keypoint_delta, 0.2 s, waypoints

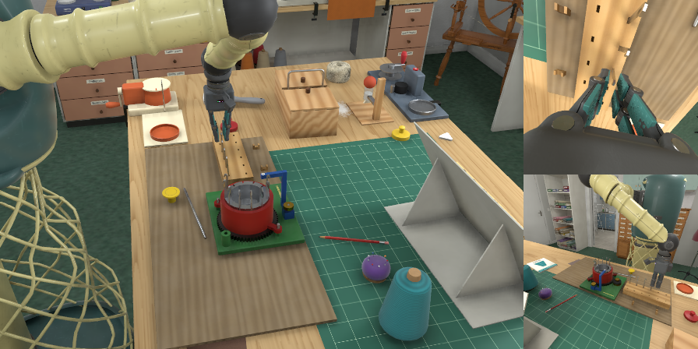R -118 816 1347, 0 100 0, -98 0 -21, 16. Base. Camera 919, 0 58 81, 100 0 0

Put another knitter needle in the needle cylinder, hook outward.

R500500500484500497516500503 B500500500
